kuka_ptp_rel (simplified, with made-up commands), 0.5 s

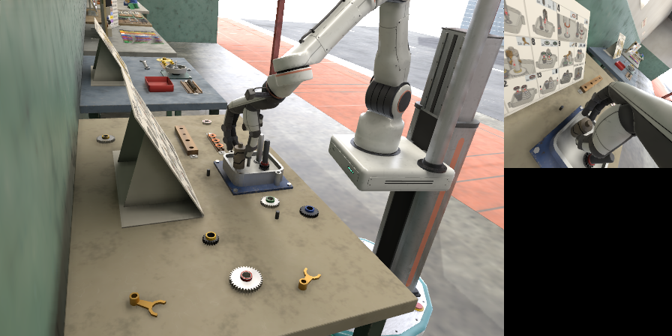R joints -31 13 113 -65 73 95, 558 137 96, 2 -1 -100, 51 -86 2, 45, tips 21 32 177, 34 99 178, 9 99 178, -15 58 87, -31 57 78. Torso joints 463. Base. Camera 725 1117 534, -18 -87 -45, -98 16 9

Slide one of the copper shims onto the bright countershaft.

PTP_REL {A1 0.30, A2 -1.85, A3 -0.37, A4 0.09, A5 1.25, A6 -2.90}
GRIP(44.2)
SET_ring({ring_x 0.1, ring_y 0.1, ring_z 2.1})
SET_little({little_x 0.2, little_y 0.2, little_z 2.5})
